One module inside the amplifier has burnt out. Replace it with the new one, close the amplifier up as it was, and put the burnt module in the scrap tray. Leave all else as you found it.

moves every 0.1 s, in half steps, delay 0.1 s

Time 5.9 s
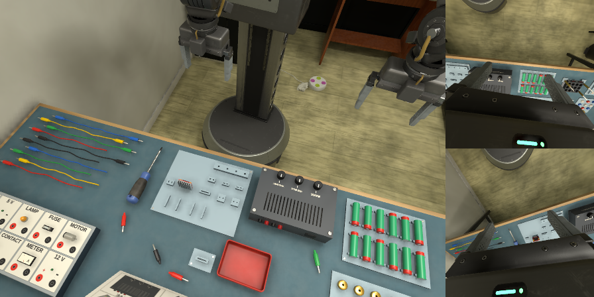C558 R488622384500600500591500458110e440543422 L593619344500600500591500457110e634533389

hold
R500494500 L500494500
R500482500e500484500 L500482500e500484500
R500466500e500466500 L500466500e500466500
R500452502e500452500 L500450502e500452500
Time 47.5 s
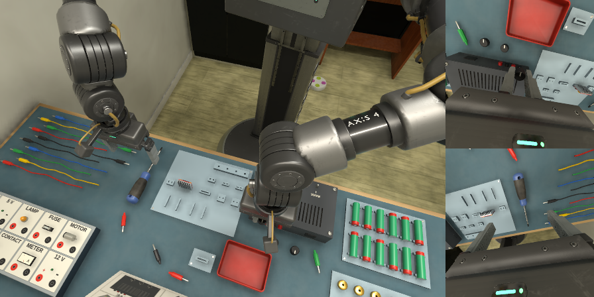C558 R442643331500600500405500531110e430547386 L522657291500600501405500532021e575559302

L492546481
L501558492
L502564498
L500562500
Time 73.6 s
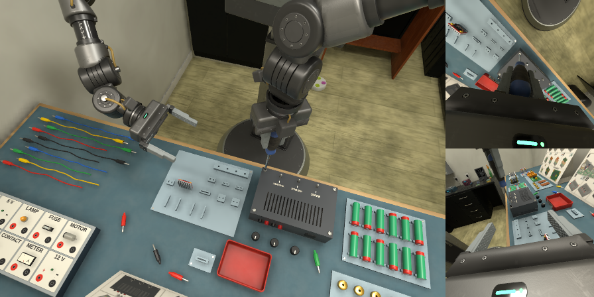C558 R475640339589526461460500408110e404580419 L528629331500600500595500533029e574521314

L502500500502392500500e507512493
L502500500502392500500e505510491
L502502500502392500500e507512493
L500502502502392500500e505510495
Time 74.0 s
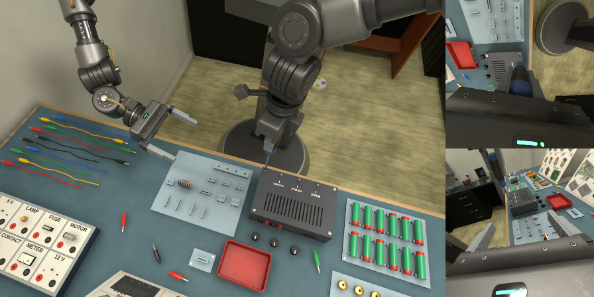C558 R475640339589526461460500408110e404580419 L528629330500600499556500583029e574522313

L500502502502392500500
L500502502502392500500
L500502502502394500500
L500502502502392500500e503510494
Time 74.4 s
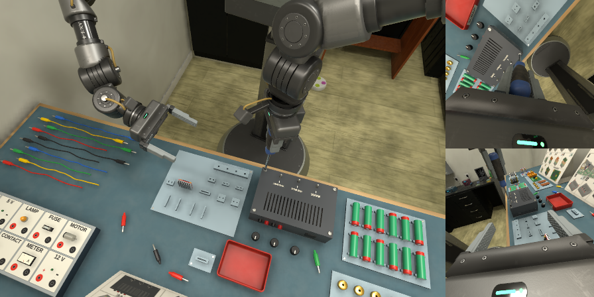C558 R475640340589526461460500408110e404580419 L528629330500600499477501597029e575524311

L500502502502392500500e505508495
L500500502502392500500e505508495
L500500500502394500500e507512493
L500500502502392502500e507512493
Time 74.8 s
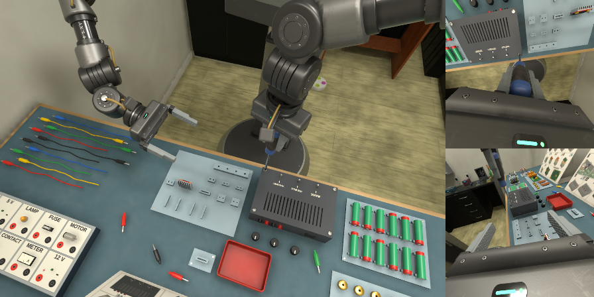C558 R475640340589526461460500408110e404580419 L528629330500600500418501557029e576526311

L502500502500392502500e505512493
L500502504500392502500e503510494
L500502502502394500500e505510495
L500502500502392500500e505510495
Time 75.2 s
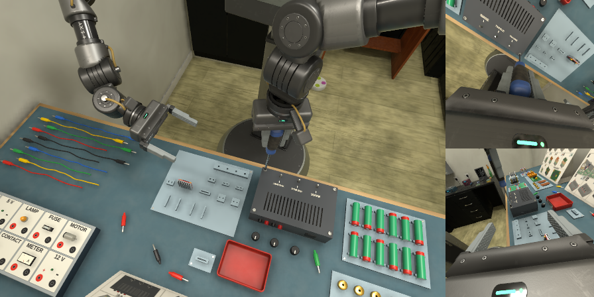C558 R475640339589526461460500408110e404580419 L528629331500600499401500487029e576528309

L500502500502394500500e505512495
L500502500502392500500e505512495
L498502500500394500500e502512496
L498500500500392502500e503510494
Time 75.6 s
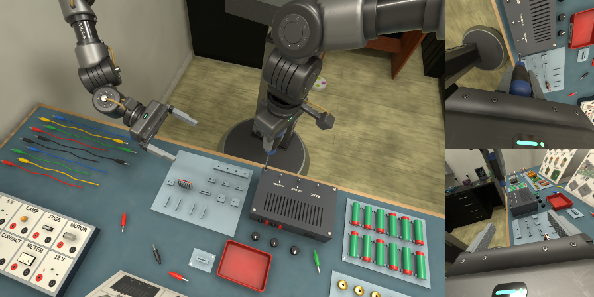C558 R475640339589526461460500408110e404580419 L528629330500600500428500431029e577529309

L498500502500394502500e503510494
L500500500500394502500e505510495
L500500500500396502500e504510497
L500500500500412502500e504508497
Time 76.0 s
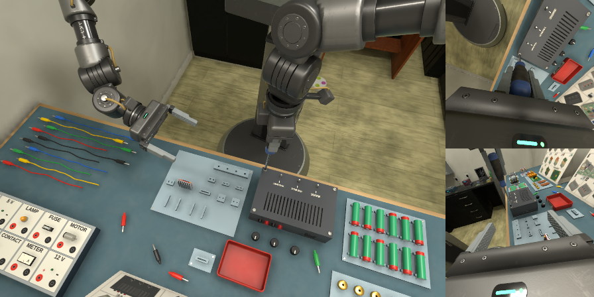C558 R475640339589526461460500408110e404580419 L528629331500600500493500400029e577531308

L500500500500434500500e502506498
L500500498500464500500e502504498
Le502502498
L500500500
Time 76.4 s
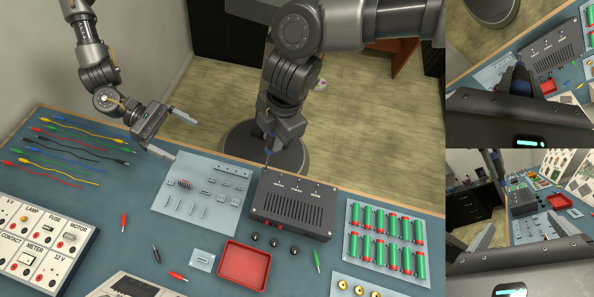C558 R475640340589526461460500408110e404580420 L528629331500600500547500412029e578532307

hold
hold
hold
hold
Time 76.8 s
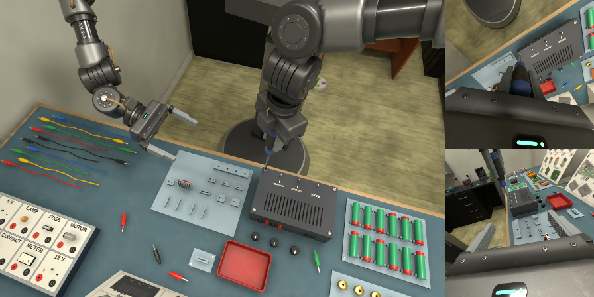C558 R475640340589526461460500408110e404580419 L528629331500600500548500412029e578532307

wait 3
L500496500
L500492500
L500488500
L502490500500502500500
L502494502500520500500
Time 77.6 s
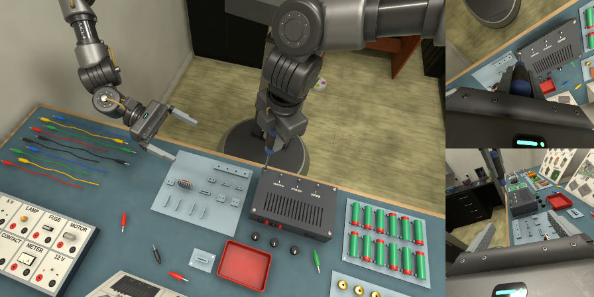C558 R475640339589526461460500408110e404580419 L528628330500600500548500412029e578532308

L502496502500542500500
L500498500500570500500
L498500500500592500500e500490504
L498500500500602500500e497488506
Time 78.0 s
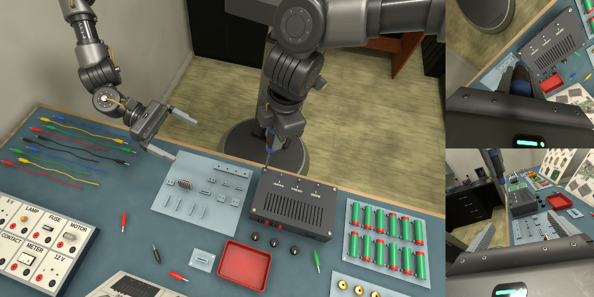C558 R475640339589526461460500408110e404580419 L528627331500600500524500403029e578531308

L500500500500606500500e497488506
L500498502500606500500e500490504
L500498502500608500500e498490504
L502498500500606500500e498490504
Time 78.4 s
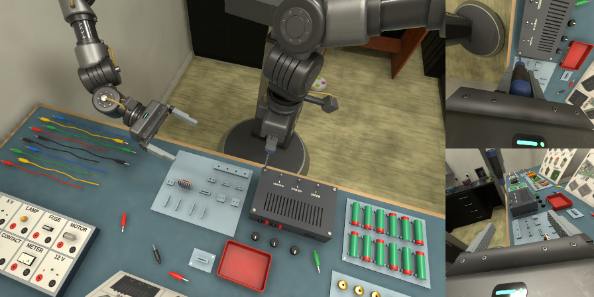C558 R475640340589526461460500408110e404580419 L528627331500600500455500411029e578529309

L500500500500604500500e498490504
L500500500500606500500e497492506
L500500500500606500500e497492506
L502500500500606500500e500492504
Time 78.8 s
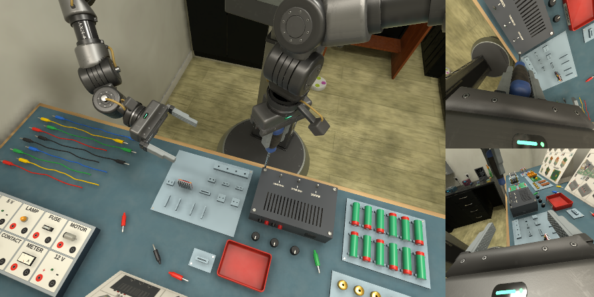C558 R475640339589526462460500408110e404580419 L528627331500600500407500463029e577527310

L502500500500608500500e498492504
L500500500500608500500e498492504
L498498500500604500500e497492506
L500500500500604502500e497492506
